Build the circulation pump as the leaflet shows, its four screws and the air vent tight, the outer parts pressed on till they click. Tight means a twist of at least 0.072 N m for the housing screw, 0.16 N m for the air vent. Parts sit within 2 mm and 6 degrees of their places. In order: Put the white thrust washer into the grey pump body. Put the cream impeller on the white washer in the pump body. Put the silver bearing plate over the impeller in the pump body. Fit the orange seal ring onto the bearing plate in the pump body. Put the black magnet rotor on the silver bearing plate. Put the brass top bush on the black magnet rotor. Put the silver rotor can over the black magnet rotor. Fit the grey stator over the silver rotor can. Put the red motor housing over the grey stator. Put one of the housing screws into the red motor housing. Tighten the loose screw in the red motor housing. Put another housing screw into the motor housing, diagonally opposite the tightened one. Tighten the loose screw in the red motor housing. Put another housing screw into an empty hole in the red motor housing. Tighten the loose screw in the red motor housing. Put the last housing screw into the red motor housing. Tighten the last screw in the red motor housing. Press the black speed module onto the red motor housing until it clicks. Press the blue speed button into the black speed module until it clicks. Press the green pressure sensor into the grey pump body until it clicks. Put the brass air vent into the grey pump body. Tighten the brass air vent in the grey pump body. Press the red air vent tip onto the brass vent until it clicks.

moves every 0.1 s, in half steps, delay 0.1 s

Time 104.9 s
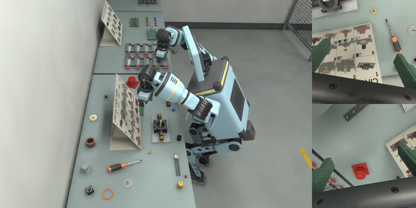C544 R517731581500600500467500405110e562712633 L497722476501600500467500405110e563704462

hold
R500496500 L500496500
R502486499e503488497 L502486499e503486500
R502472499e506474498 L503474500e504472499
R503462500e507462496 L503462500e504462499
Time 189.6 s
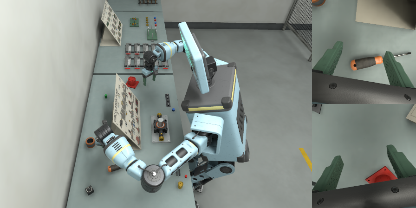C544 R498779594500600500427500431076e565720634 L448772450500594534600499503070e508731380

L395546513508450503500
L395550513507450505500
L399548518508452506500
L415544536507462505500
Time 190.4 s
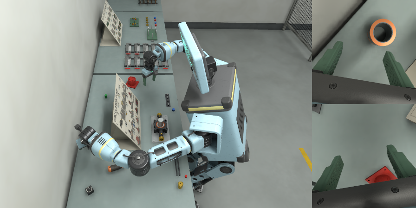C544 R498779594500600500427500431076e565720634 L412788466476590536583500556070e492738403

L497512558e486506539
L498510531
hold
L501500502
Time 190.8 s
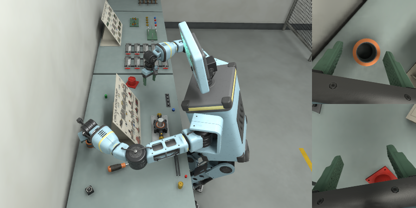C544 R498779594500600500427500431076e565720634 L412790476476590536583500556070e489739412

hold
L501502502
L505510506
L508520509
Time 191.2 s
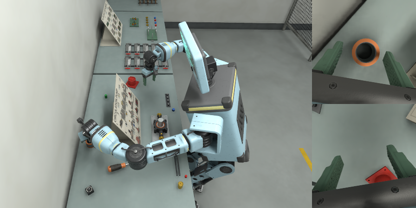C544 R498779594500600500427500431076e565720634 L412791476476590536583500556070e489739412

L507530508
L503536503500500500492
L500532500
L502526499
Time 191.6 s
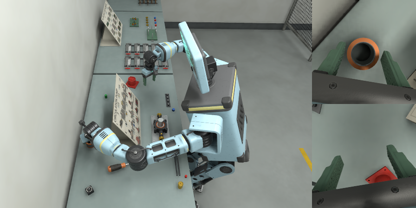C544 R498779594500600500427500431076e565720634 L413797477476590536583500556062e489742412

L500514500
L500506500
L500502500
hold
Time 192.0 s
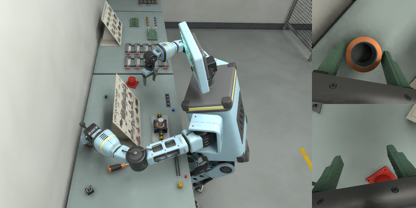C544 R498779594500600500427500431076e565720634 L413800477476590536583500556062e490744412

L500500500500500500482
hold
hold
hold
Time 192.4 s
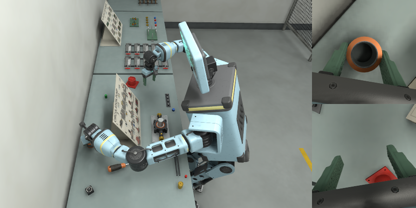C544 R498779594500600500427500431076e565720634 L413800477476590536583500556053e490744412

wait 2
L500462500
L499428496
L499418472e505460472
L506436442502502499500e512466456
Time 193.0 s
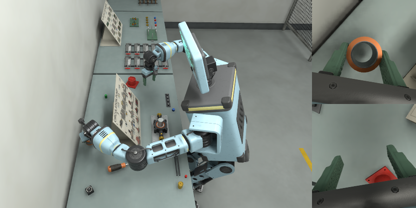C544 R498779594500600500427500431076e565720634 L413791476476590536583500556053e489741411

L509460418502512499500
L515484408500522500500
L541488419500530500500
L571480444500536500500
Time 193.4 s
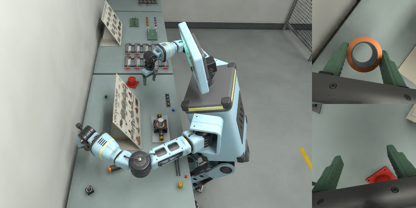C544 R498779594500600500427500431076e565720634 L416784458480590539589500546053e494737400

L590472470500538500500
L600468485502540499500e546484440
L604472492502540499500
L605472494500538500500
